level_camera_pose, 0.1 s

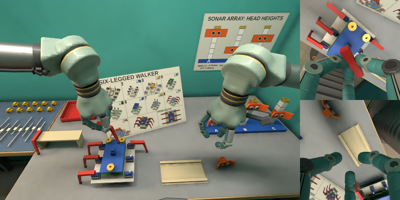R 206 379 293, 0 100 0, -84 0 -55, 31, tips 0 -23 147, 20 11 147, -20 12 147. L -150 365 323, 3 100 7, 33 -8 94, 7, tips 0 17 146, 8 -6 144, -4 -6 144. Base. Head -13 38. Camera 603, 0 62 79, 100 0 0
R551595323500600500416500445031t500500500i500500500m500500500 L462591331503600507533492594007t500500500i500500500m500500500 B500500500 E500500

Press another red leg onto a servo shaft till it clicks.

L480589328505600506506493600000t500487493i491508494m508511493
